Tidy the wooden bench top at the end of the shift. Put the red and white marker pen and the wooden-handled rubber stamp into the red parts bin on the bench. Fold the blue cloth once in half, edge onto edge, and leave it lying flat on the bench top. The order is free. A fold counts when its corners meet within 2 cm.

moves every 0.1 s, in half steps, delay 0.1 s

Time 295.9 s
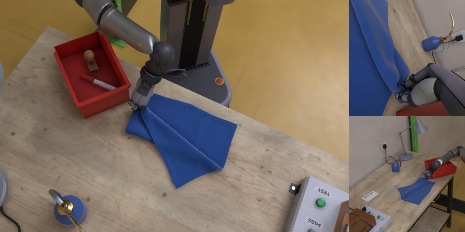C567 R486754364481598509459500409000t512530605i518542605m503542606r489538602e447707432

R504504503
hold
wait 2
R503498501t502521491i498488494m501496497r500503500
Rt501507497i500502500m500507500r499509501
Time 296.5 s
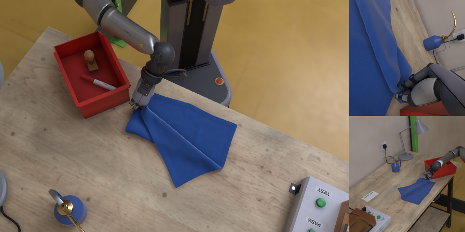C567 R487755365481598509459500409000t512530605i518542605m503542606r489538602e447707433

Rt500489499i500516501m500517500r499520501
Rt499483500i496523500m500520500r499524500
Rt500480500i497521499m500516500r500518499
Rt500489500i498512499m500510500r501510499
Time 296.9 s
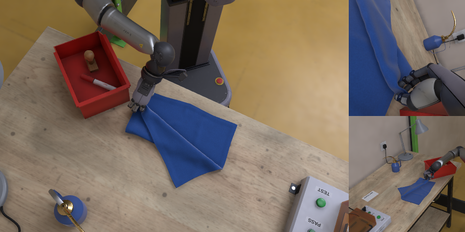C567 R487755365481598509459500409020t513523604i519554606m503556606r488556603e447707433

Rt500496500m500504500
Ri500501500r501502500
Ri500499500
hold
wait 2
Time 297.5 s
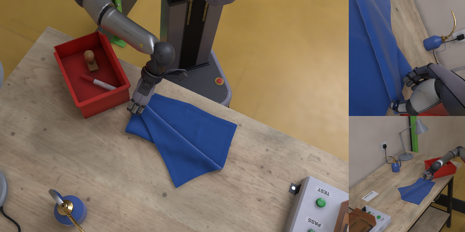C567 R487755365481598509459500409040t513512605i517565605m503566606r490566602e447707433

hold
R503496501
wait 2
R500484500
R500458500
R505436496
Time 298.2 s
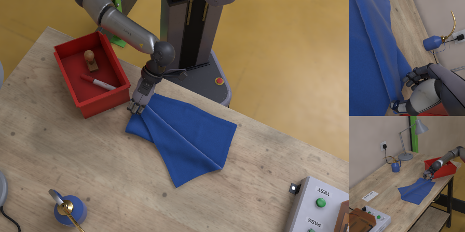C567 R487754365481598509459500409040t513512605i517565605m503566606r490566602e447707433

R510426489500498500500
R523434465499496498500
R539454433497494495500
R552476406496494491500
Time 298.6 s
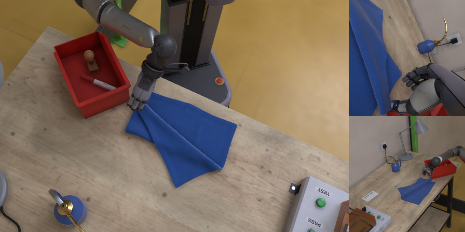C567 R488743363482598508460500408040t513512605i517565605m503566606r490566602e448706430

R562490388495492489500
R565498382495492489500
R567502381495492489500
R567502381494492487500e566494420
